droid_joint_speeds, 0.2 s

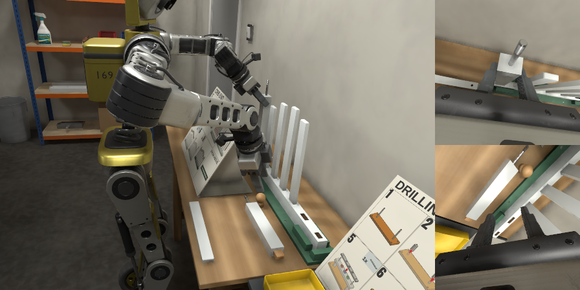R joints 66 98 -89 134 -115 49 75, 337 -340 158, 39 13 -91, 45 84 31, 48. L joints 87 16 -90 117 -137 99 99, 450 -2 276, 71 1 -71, 1 -100 0, 36. Torso joints 478. Base. Camera 43 -1019 588, 22 88 -41, 98 -21 5

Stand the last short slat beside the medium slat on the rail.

[-0.05, 0.15, -0.01, -0.06, 0.61, -0.01, 0.03, 0.56, 0.00, 0.00, 0.00, 0.00, 0.00, 0.00, 0.00, 0.77, 0.000, 0.000, 0.000, 0.00]
